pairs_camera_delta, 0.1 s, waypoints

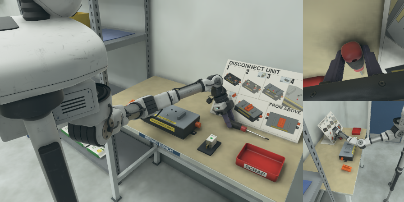R 393 110 1094, 40 91 11, 66 -37 66, 34. Base. Camera 649, -3 -88 -48

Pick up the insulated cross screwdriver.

position x=+0 y=+0 z=+0 rotation rx=+0.5 ry=-0.4 rz=+0.3 grip=-33 | base forward=+0 left=+0 turn_left=+0.0
